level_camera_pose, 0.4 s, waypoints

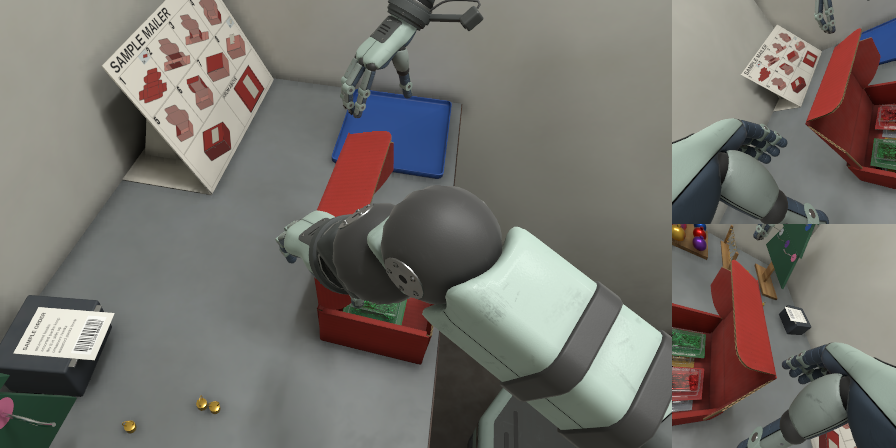R 77 465 686, 6 99 -9, -86 0 -51, 81, tips 13 -8 104, 18 86 105, 3 87 105, -10 87 102. L 3 455 353, 9 98 16, 62 7 -78, 72, tips 13 3 105, 18 -82 105, 3 -82 105, -11 -82 102. Base. Camera 1504, 1 73 68, 100 -2 0
R519616421506599491414500449081t500500500i500500500m500500500r500500500 L501614338509598516562507422072t500500500i500500500m500500500r500500500 B500500500

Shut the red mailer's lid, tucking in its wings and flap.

R513619418510599491416503447081 L497617351513599508554500416077t500503500i500498500m500497500r500498500
